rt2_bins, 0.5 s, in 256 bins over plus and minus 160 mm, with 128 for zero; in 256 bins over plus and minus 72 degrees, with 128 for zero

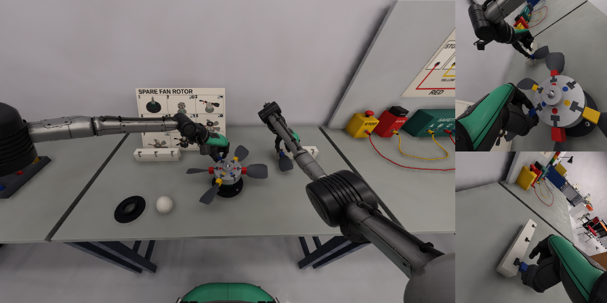R 618 -252 75, 0 0 -100, 2 -100 0, 19, tips 15 23 124, 15 71 125, 7 43 74, -10 40 66, -21 39 59. L 543 32 97, 5 1 -100, -50 87 -1, 3, tips 15 -34 124, 16 -59 125, 7 -45 63, -10 -42 56, -22 -42 51. Base. Head 0 39. Camera 118 0 536, 73 0 -69, 0 -100 0

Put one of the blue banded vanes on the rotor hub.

0 128 128 128 128 128 128 205 128 128 128 128 128 128 128 128 128 128 128 128 128 128 128 127 128 126 128 128 128 255 128 128 128 128 128 128 128 128 128 128 128 128 128 128 128 128 128 128 128 128
